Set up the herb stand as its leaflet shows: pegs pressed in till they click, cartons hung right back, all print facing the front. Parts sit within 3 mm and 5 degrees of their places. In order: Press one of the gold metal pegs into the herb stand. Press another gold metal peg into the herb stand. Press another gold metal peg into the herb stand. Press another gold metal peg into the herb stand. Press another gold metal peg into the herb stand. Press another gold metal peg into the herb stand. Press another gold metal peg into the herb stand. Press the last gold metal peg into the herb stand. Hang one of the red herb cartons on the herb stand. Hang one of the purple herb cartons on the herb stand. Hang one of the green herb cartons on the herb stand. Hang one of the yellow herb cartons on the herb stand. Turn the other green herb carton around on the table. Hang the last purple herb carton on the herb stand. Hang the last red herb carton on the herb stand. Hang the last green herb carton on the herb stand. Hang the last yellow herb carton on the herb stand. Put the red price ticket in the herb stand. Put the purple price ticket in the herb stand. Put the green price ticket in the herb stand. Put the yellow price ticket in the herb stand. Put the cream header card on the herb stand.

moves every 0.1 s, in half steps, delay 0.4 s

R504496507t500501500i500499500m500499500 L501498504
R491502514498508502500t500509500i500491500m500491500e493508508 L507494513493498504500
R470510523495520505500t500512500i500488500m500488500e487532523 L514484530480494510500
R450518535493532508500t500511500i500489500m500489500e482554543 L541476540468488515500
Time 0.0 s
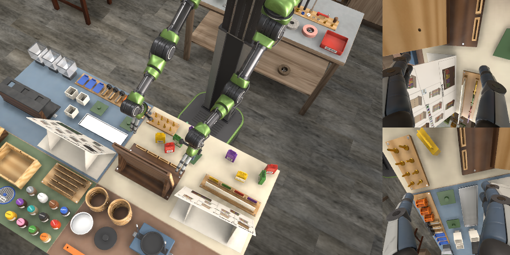C560 R463903484500600500441500419126t500425646i512574647m488574647e492816542 L526902421472588461552548571126t500575645i512426647m488426647e584846500

R437520540492542510500t500510499i500490499m500490499 L574472541464482516500
R431520543490548510500t500511500i500489500m500489500 L607474531470476513500
R427518542492550510500t500511500i500489500m500489500 L627478518476474511500
R425516542492550510500t500512500i500488500m500488500 L636482506483474508500
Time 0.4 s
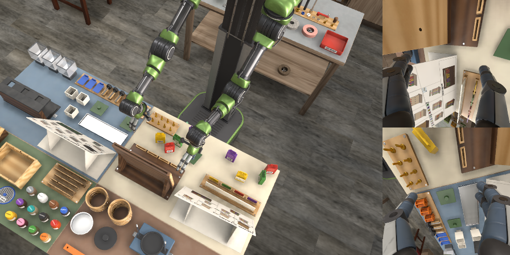C560 R461904485499600499437499423111t500435646i512563647m488563647e491818543 L527901423470585456549553569126t500575645i512426647m488426647e585848503

R423512543494550509500t500511500i500489500m500489500 L639484501485474505500
R424508545493552508500t500511500i500489500m500489500 L639482499487474505500
R425504551493552508500t500512500i500488500m500488500 L640476503487474505500
R428500556495552507500t500512500i500488500m500488500 L639470507487474505500
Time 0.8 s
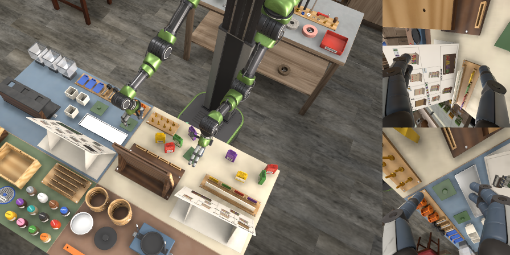C560 R449907491493600496419492441085t500448646i512551647m488551647e487826551 L542897427471574440537567565126t500575645i512426647m488426647e598861518

R429498560495552507500t500512500i500488500m500488500 L638464514486474503500
R434496563497552505500t500512500i500488500m500488500 L636462516484474503500
R436496567497552503500t500513500i500487500m500487500 L634462516484476503500
R444498571497552503500i500491500m500491500 L634462516485476505500
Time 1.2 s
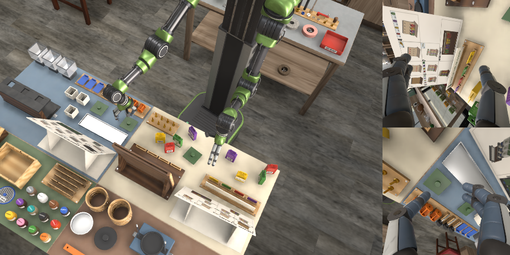C560 R436909497487599495407487466058t500462646i512537647m488537647e482830557 L564894427478569431526572564126t500575645i512426647m488426647e609866528

R448498574497552503500t500508497i500494498m500494498 L634462516485476505500
R453498579497552503500t500504500i500496500m500496500 L634466516485474505500
R459498584498552500500t500507498i500494499m500495499 L636468514484474503500
R468498589498552498500t500513495i500489497m500490497 L633472511486474503500
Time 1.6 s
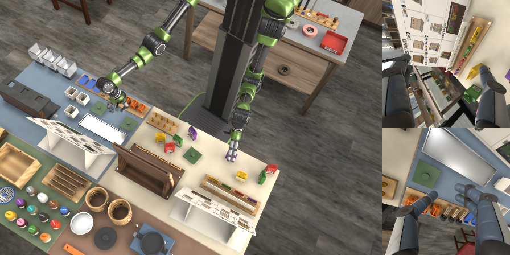C560 R425909507484599498401484494028t500477646i512522647m488522647e479834565 L586888429486563423516578561126t500575645i512426647m488426647e616869538

R474500591498552498500t500502500i500498500m500498500 L629474509486476503500
R482500596500552498500t500495502i500502501m500501501 L612478509488478502500
R490500598499552496500 L596478508490482502500
R497500603499552496500m500502501 L567482508492486502500
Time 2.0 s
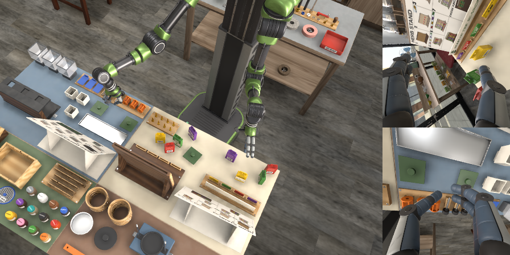C560 R417909519483599501404483523014t500485644i512516646m488516646e478841574 L607883432495556417506583556126t500575645i512426647m488426647e620870547

R506500603499552494500 L540490506
R512502606499552494500
R519500606499552494500
R525500607498552492500 L502498502
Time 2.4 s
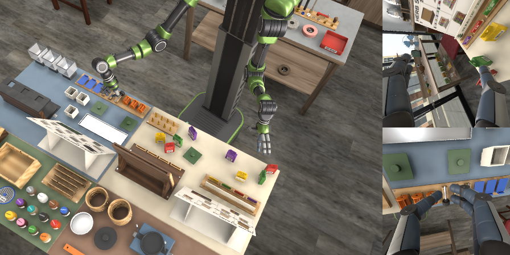C560 R414909534486599505414485549014t500484645i512515646m488515646e480848584 L625879433504551414498586551126t500575645i512426647m488426647e621870551

R531498606498552492500
R535496605496552493500
R539494606496550493500
R541492606496550493500
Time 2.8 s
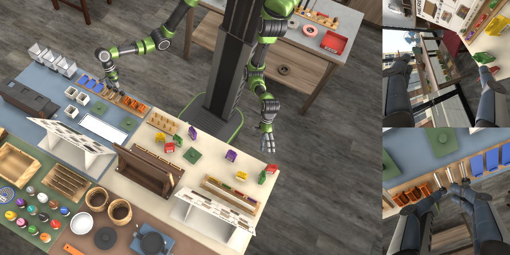C560 R415909550490599507431488572016t500483645i512516646m488516647e486855595 L628878434506550413497587549126t500575645i512426647m488426647e621870552

R544488603498550490500
R546486603498552490500
R546484601496552491500
R546484601496552493500
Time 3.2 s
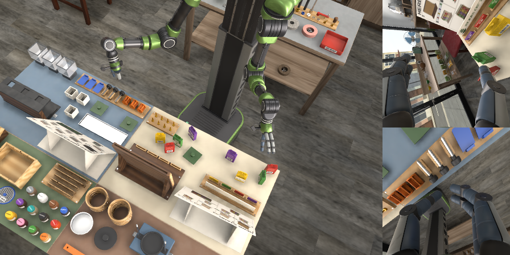C560 R420909565496600507451492587016t500483645i512516646m488516647e495862604 L628878434506550413497587549126t500575645i512426647m488426647e621870552

R545482599496552493500
R546480599496552493500
R545478597496552493500
R543478597496552493500
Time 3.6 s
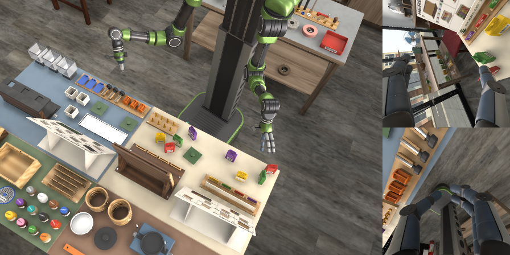C560 R427907583504600505480496598016t500483645i512516646m488516647e504866612 L628878434506550413497587549126t500575645i512426647m488426647e621870552

R543476595497552495500
R540478594497550495500
R542478593497550495500
R539480588497548495500
